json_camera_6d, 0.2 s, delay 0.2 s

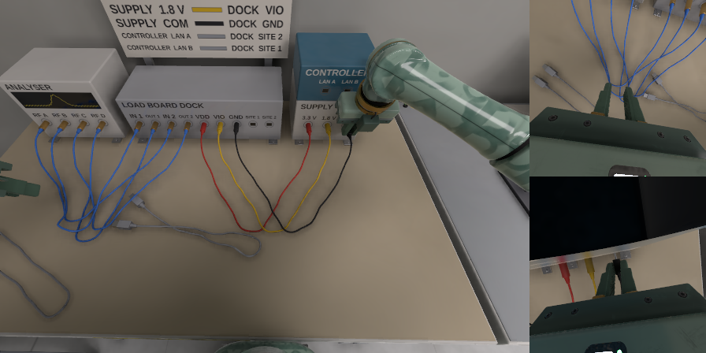R 205 -113 588, -1 28 96, 100 0 1, 11. L -407 22 405, -1 23 97, 100 0 1, 22. Base. Head 0 54. Camera 470, 0 -59 -80
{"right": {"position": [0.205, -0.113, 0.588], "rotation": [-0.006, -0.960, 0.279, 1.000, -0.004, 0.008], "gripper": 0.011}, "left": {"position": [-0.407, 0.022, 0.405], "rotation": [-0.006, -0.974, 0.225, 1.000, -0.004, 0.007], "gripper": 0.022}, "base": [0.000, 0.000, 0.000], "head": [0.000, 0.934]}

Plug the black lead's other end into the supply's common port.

{"right": {"position": [0.205, -0.125, 0.597], "rotation": [-0.006, -0.962, 0.275, 1.000, -0.003, 0.009], "gripper": 0.000}, "left": {"position": [-0.407, 0.022, 0.405], "rotation": [-0.005, -0.974, 0.225, 1.000, -0.004, 0.007], "gripper": 0.022}, "base": [0.000, 0.000, -0.001], "head": [0.000, 0.932]}
